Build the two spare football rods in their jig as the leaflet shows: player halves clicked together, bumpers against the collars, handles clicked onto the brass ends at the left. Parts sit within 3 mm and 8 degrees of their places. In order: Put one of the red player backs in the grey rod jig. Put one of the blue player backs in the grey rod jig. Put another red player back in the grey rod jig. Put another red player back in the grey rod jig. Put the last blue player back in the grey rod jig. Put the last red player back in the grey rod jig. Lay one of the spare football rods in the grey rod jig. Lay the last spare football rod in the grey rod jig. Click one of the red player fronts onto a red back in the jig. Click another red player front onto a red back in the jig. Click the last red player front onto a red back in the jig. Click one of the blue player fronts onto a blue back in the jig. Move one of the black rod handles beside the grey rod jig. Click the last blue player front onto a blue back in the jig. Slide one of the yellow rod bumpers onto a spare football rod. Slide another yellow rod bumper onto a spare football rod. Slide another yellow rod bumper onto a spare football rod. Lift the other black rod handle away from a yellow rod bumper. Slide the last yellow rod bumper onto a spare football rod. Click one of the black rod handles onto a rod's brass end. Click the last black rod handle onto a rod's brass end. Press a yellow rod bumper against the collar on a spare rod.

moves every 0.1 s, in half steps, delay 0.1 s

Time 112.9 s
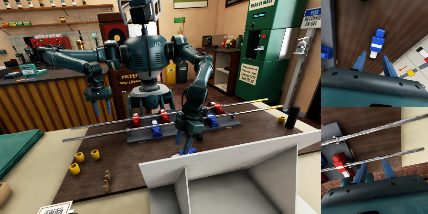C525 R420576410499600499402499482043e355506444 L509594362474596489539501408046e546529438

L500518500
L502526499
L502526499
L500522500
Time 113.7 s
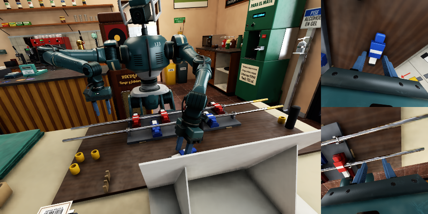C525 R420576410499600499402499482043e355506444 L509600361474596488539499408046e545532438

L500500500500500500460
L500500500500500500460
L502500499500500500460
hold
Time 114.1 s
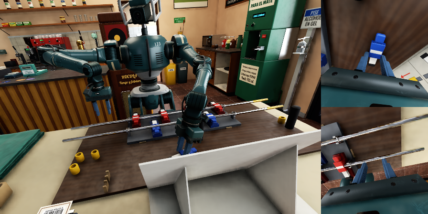C525 R420576410499600499402499482043e355506444 L509600361474596489539500408033e545532438

hold
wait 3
L498482501
L499464503500504500500
L495440510500526496500
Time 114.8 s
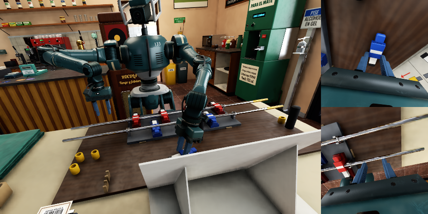C525 R420576410499600499402499482043e355506444 L509598361474596488539499408033e546530438

L488428524500550489500
L475436541500566487500
L467460555500572489500
L463482561501574491500
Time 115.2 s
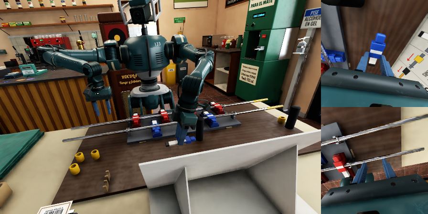C525 R420576410500600499402499482043e355506444 L505585368479598497501497400033e548523438

L464494563502574493500
L465498560505574496500
L465500560506574498500
L463502561506574500500
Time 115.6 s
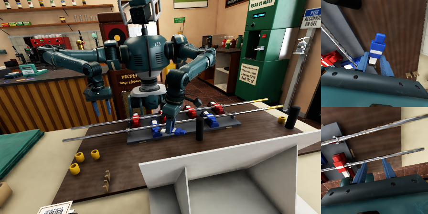C525 R420576410499600499402499482043e355506444 L497583381485598509448500415033e548522438

L462502563507574502500
L461502566510574505500
L459502567508570505500
L460504564508560505500
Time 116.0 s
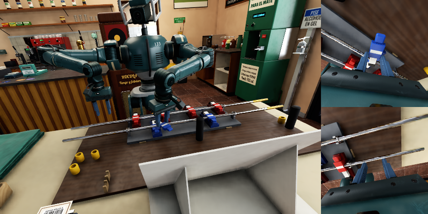C525 R420576410499600499402499482043e355506444 L489584395492597522411502455033e546523437

L464508558508548505500
L476514539506526504500
L486516520
hold
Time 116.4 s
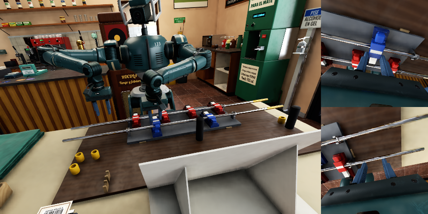C525 R420576410499600499402499482043e355506444 L483586406496596528401500483033e544525437

L498502501
L500500500
hold
hold
L500506500
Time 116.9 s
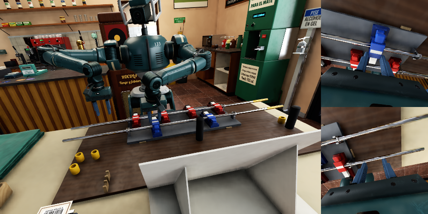C525 R420576410499600499402499482043e355506444 L482586406495596528402500482033e544525437

L502512499
L502514499
L500514500
L500512500
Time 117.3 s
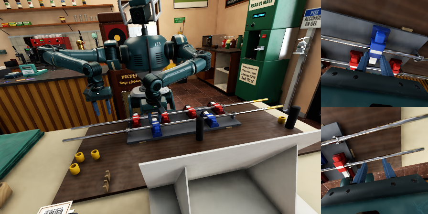C525 R420576410499600499402499482043e355506444 L482589406495596528402500482033e544526437

L500512500
L500510500
L500510500
hold
L502510499500500500500
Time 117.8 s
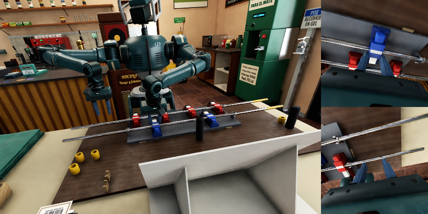C525 R420576410499600499402499482043e355506444 L482590406495596528402500483033e544527437

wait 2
L502502499
L502496499
L500494500
hold
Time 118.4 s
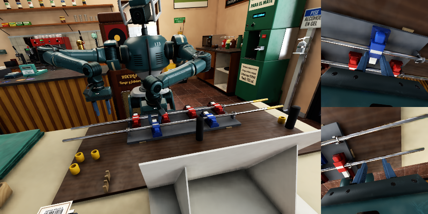C525 R420576410499600499402499482043e355506444 L482590406495596528402500482033e544527437

hold
L500500500
L502506499499500498514
L502506499500500500513
L500504500500500500500
hold
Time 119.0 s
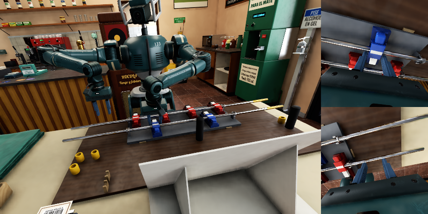C525 R420576410499600499402499482043e355506444 L483591406495596528402500482046e544527437

hold
hold
L500486500
L500472500
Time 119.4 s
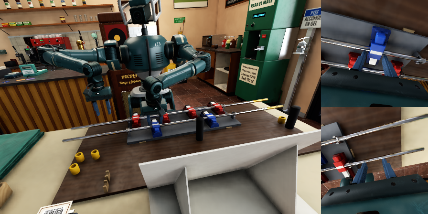C525 R420576410499600499402499482043e355506444 L482591406495596528402500483046e544527437

L500456500
L500448500
L500456500
L501472502
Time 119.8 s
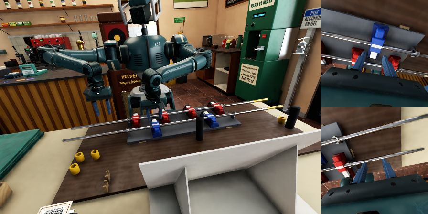C525 R420576410499600499402499482043e355506444 L482581406495596527402500482046e545522437

L500486500
hold
hold
hold
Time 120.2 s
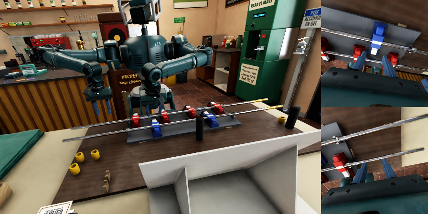C525 R420576410499600499402499482043e355506444 L482578406495596527402500482046e545521437

hold
B500495500
B500487500
B500479500
B500475500
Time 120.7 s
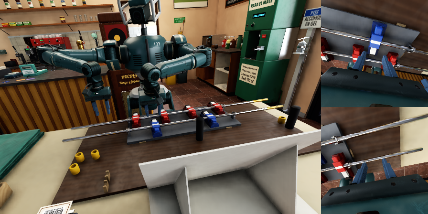C525 R417576409499600499402499482043e350506443 L479579406495596527402500482046e540521436

B500476500
B500483501
hold
hold
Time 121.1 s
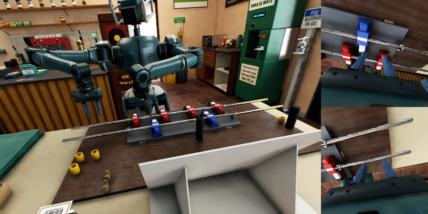C525 R408576408500600499402500482043e343506442 L470579404495596528402500482046e533521435

hold
hold
hold
hold
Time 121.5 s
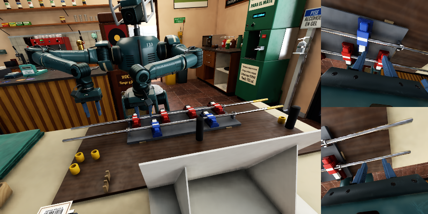C525 R408576408500600499402499482043e343506442 L471579404495596527402500482046e533521435

hold
R502502482499502503500 L502488495497504503495
R502506461498508505500 L503478490493508509500
R503508428491526516500 L504480482483524523500
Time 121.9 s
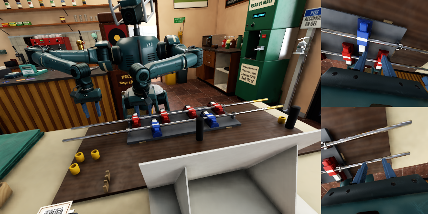C525 R409577404498600498401497484043e345506439 L471576403493597525401497485041e535520435

R502510403481546529500 L505488473471540536500
R504510396472556534500e585480430 L504494471460548543500
R501508399468560533500e588482437 L503496473454552543500
R498504404461560532500 L501494474451552540500
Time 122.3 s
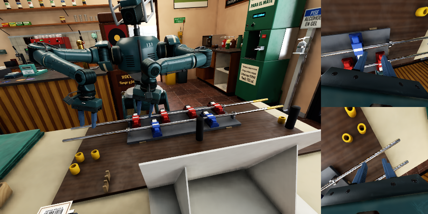C525 R409579383473595487406476525043e362502425 L472574397469595505408469524041e549524440

R500504408456558531500 L499494475447548535500
R500504408453554528500 L502496476442546532500
R500504408448552526500 L502494476439546531500
R500506404443550525500 L504494475435544526500
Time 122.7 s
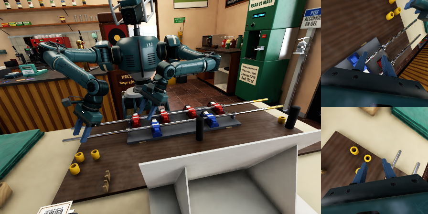C525 R409580363446580474431476568043e382505415 L472573392444581483433468567041e561532449

R502512403443544524500 L504494475434538523500
R502530427449534519500 L506496476441530518500
R501546451456526514500 L507498478450524514500
R500544477473514508500 L508506480469514507500
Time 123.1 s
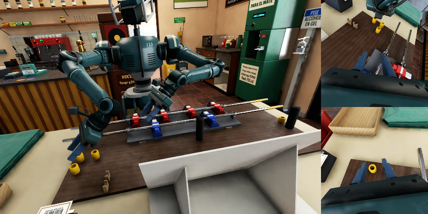C525 R410586347427560466456497590043e402517411 L473572387428560467455495589041e567541457

R499532492e511536502 L506512483488506502500
R497518499e496522501 L504508492
L501504497
hold
